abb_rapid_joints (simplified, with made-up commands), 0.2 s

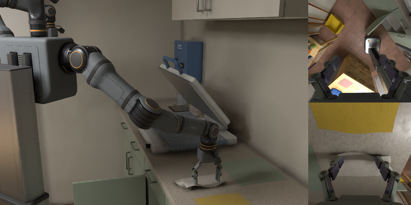R joints -5 55 65 60 -71 -67, 356 -594 35, 0 0 -100, -70 71 0, 90. L joints 4 144 111 143 -76 13, 402 336 519, 0 0 -100, 0 -100 0, 106. Torso joints 936. Camera -775 -1001 685, 84 49 -25, 50 -86 -1
T_ROB_R: MoveAbsJ [-5.1,54.7,64.5,59.7,-70.6,-66.7], v10, fine, tool0;
T_ROB_R: g_MoveTo 89.9;
T_ROB_L: MoveAbsJ [3.6,144.5,111.4,143.3,-76.2,12.6], v10, fine, tool0;
T_ROB_L: g_MoveTo 106.0;
Set_torso [935.9];

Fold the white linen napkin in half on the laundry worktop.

T_ROB_R: MoveAbsJ [-2.0,51.1,60.0,56.1,-69.4,-69.3], v100, fine, tool0;
